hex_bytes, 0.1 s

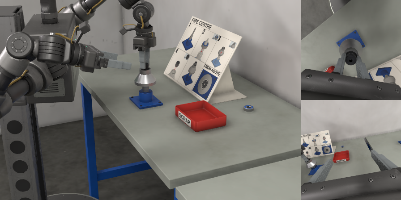R -100 432 1359, 88 29 37, 40 -4 -92, 110. L -34 590 1809, 0 100 0, 39 0 92, 29. Base. Camera 754, -1 38 92, 100 2 0

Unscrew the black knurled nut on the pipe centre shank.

8008008008008008000008008008008017FF556D2F800800800
